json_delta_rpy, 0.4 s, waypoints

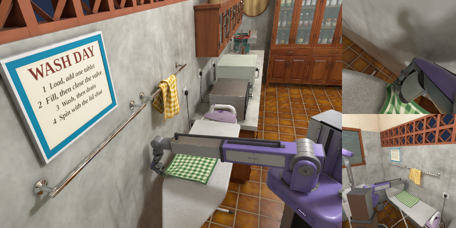R 544 -524 886, -37 38 -85, 60 -60 -53, 0, tips 16 35 120, 22 44 118, 5 41 120, -8 28 67, -16 30 58. Camera 845 493 1879, -32 -82 -48, -91 41 -9

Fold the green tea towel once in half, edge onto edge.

{"arm": {"position": {"x": -5.1, "y": 5.7, "z": 1.3}, "thumb": {"thumb_x": 6.6, "thumb_y": 41.7, "thumb_z": -27.0}, "index": {"index_x": -6.5, "index_y": -15.7, "index_z": -9.9}, "middle": {"middle_x": -3.0, "middle_y": -16.2, "middle_z": -12.0}, "ring": {"ring_x": -0.1, "ring_y": -0.2, "ring_z": -3.2}, "little": {"little_x": 0.3, "little_y": 0.5, "little_z": 0.0}}}
